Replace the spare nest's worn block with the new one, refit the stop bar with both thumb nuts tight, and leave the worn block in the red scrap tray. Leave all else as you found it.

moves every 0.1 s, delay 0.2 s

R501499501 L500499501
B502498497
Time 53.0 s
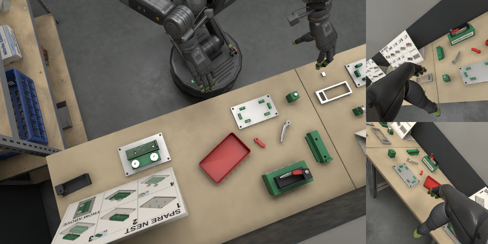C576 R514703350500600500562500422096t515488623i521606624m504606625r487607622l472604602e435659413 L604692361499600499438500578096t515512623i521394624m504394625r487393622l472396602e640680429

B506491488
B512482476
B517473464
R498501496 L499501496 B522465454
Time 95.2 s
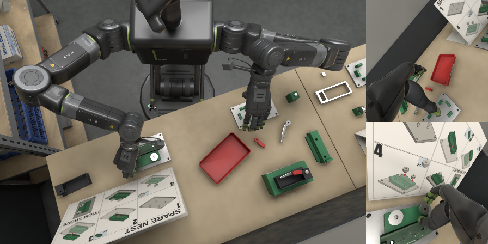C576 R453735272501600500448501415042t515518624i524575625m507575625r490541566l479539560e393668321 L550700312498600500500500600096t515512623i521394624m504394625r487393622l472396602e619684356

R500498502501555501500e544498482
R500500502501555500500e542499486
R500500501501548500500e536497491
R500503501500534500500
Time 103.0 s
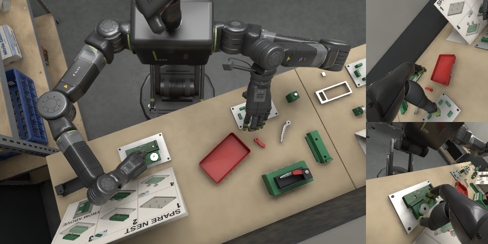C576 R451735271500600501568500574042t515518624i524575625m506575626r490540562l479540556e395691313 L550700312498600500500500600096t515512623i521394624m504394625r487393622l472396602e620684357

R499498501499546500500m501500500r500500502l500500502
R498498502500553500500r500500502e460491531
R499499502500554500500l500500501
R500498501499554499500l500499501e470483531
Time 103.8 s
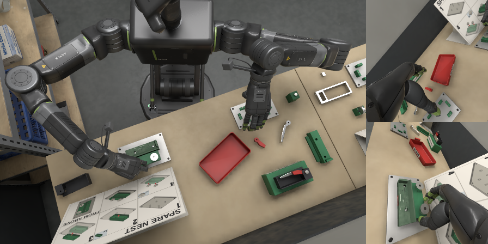C576 R451735272499600501593501463042t515518624i524575625m507575626r490540566l478539559e374683330 L550700312498600500500500600096t515512623i521394624m504394625r487393622l472396602e620684357

R500498502500538500500
R500499502500538500500e507488499
R500499501500540500500e505506491
R500500500500545500500e509514482
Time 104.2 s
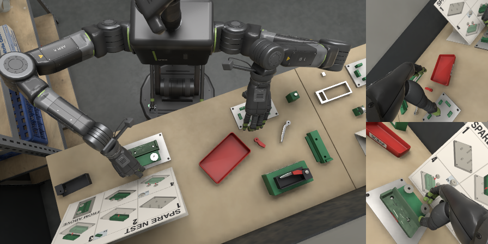C576 R452735273500600501560501420042t515518624i524575625m507575626r490540566l478539560e374671335 L550700312498600500500500600096t515512623i521394624m504394625r487393622l472396602e619684356

R499499499499550500500
R500498500499553500500
R500498501500555501500
R501498501501556501500e548486472
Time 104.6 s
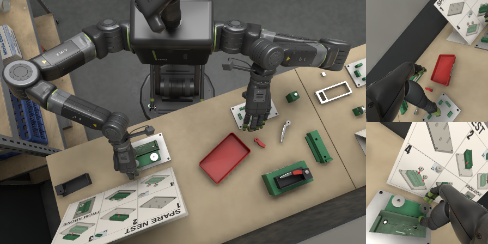C576 R452735272501600501500501400042t515518624i524575625m507575626r490540566l478539559e378673330 L550700312498600500500500600096t515512623i521394624m504394625r487393622l472396602e620684357

R500499501501555501500e550485476
R499499501500555501500e549489479
R499499501500555501500
R499500501501555501500e544497485
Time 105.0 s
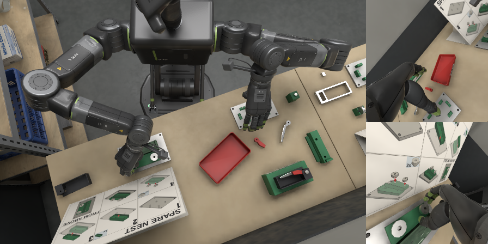C576 R453735272501600500431501428042t515518624i524575625m507575626r490540566l478539559e395668319 L550700312498600500500500600096t515512623i521394624m504394625r487393622l472396602e620684357

R499501501501552500500e543491491
R500501501500540500500e534490496
R500501501500526500500
R499501502501512500500
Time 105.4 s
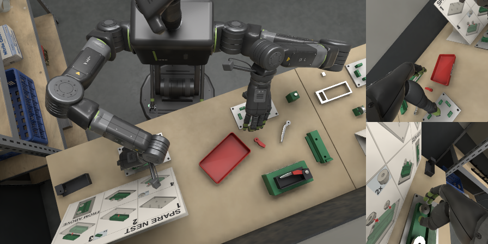C576 R453735271500600500400500499042t515518624i524575625m507575626r490540566l478539559e416664313 L550700312498600500500500600096t515512623i521394624m504394625r487393622l472396602e619684356

hold
R499499501500500500500
hold
Rt500501500i500499500m500499500
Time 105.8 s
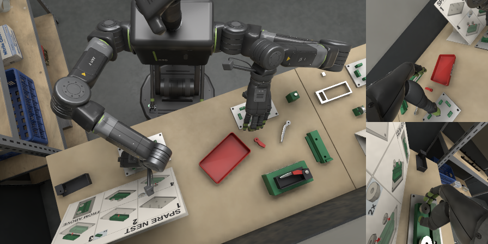C576 R453736271500600500400500509042t515518624i524575625m507575626r490540566l478539560e418665313 L550700312498600500500500600096t515512623i521394624m504394625r487393622l472396602e619684356

Rt500505500i500495500m500494500
Rt500505500
Rt500505500i500495500m500494500
Rt500504500i500495500m500494500
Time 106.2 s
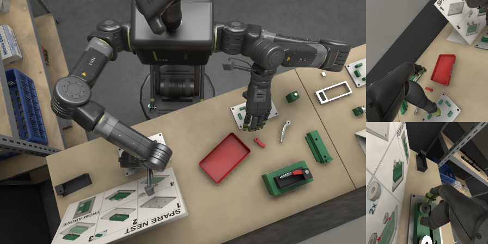C576 R453736271500600500400500509036t515521625i524572625m507572626r490540566l478539559e418665313 L550700312498600500500500600096t515512623i521394624m504394625r487393622l472396602e619684356

Rt500504500i500495500m500494500
Rt500505500i500494500m500494500
Rt500505500i500494500m500500499
Rt500503499i499498499m499497498
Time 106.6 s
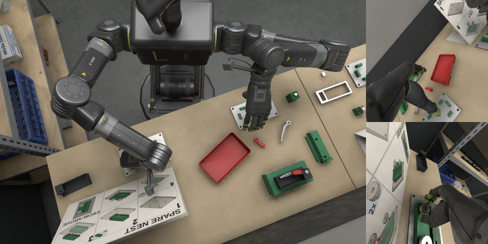C576 R453736271500600500400500509025t515526625i524566626m507566626r490540566l478539560e418665313 L550700312498600500500500600096t515512623i521394624m504394625r487393622l472396602e619684356

R500500501t500510497i499496498m499494497r500500498l501501498
Rt501513497i499494498m500492498r500500497
Rt501512497m500493498r500500497l501501497
Rr500500497
Rr500500497l500500498
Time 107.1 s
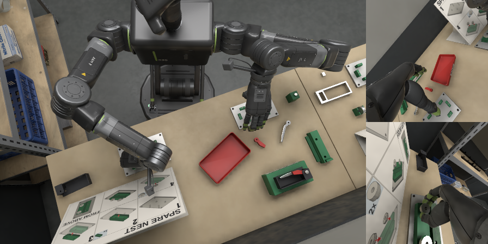C576 R453736271500600500400500509022t515528624i524565625m506565625r490540564l479539558e418665313 L550700312498600500500500600096t515512623i521394624m504394625r487393622l472396602e619684356

Rr500500497l500500498
hold
R499499501500499500500i498493498r500501497l500501498
R499499501500492500500
R499499501500483500500r500501498l500501498
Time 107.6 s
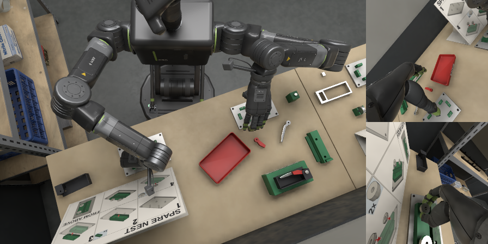C576 R453736271500600500400500509022t515528624i524565625m506565625r490540560l479540554e418665313 L550700312498600500500500600096t515512623i521394624m504394625r487393622l472396602e619684356

R499499501500472499500e487491507
R499499501500466499500t500511497r500501498l500501498
R499499501500462499500t500512497
R500499501500461500500t500511497r500501499
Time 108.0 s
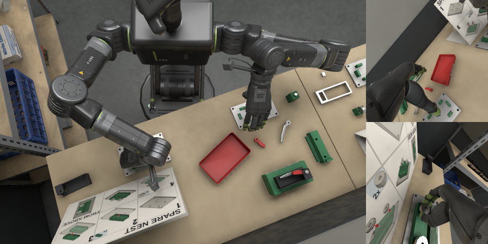C576 R453736271500600501401500488022t516528624i523565625m506564625r490541557l478541552e415663314 L550700312498600500500500600096t515512623i521394624m504394625r487393622l472396602e619684357

R500499500499461500500t500513496i499492498r499501499e473496513
R500499501499461500500t500515496m500493498
R500499501500462499500t500511497i500493498m500494498
R499499500500462499500t500512497r500501500e466504516
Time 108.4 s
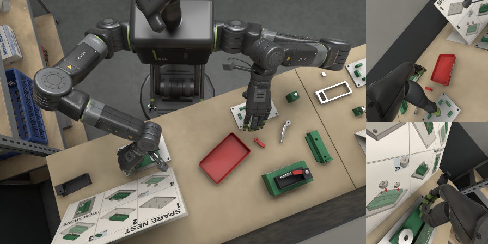C576 R453736271500600501422500438022t515528624i523565625m506564625r490542556l478542551e405661319 L550700312498600500500500600096t515512623i521394624m504394625r487393622l472396602e620684357

R499499500500461499500t501511497
R499499501500461500500i499495498
R499499501500462500500i499495499e467512517
R499499501500462499500
